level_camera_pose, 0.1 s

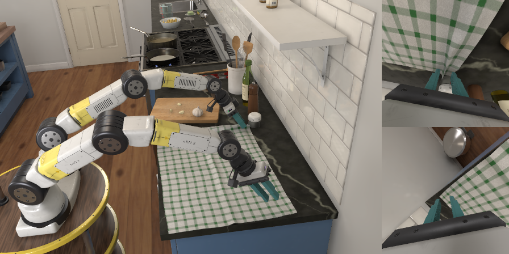R 209 854 938, 54 84 -1, -77 50 38, 28. L 183 906 1517, 53 85 6, -10 0 100, 33. Camera 939, -4 51 86, 100 7 0
R552714485554584499423550538028 L546726629553585506490500600033

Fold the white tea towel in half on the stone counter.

R543713484548588496425544550028 L542717629553585506490500599033
